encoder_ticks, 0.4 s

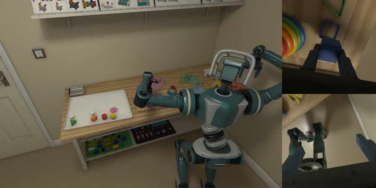R joints 0 122 39 114 -44 106 -137, 285 -304 289, 0 0 -100, 0 -100 0, 110. L joints 48 116 -44 122 -72 87 -63, 264 468 104, 0 0 -100, -97 -25 0, 37. Torso joints 253. Base. Camera -792 504 909, 81 1 -59, 1 -100 -1
2045,3432,2494,3348,1552,3251,486,110,2600,3367,1545,3436,1227,3040,1333,37,253,0,0,2048

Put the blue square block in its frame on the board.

2045,3432,2493,3348,1552,3251,486,110,2574,3331,1534,3468,1192,3006,1370,33,253,0,0,2048
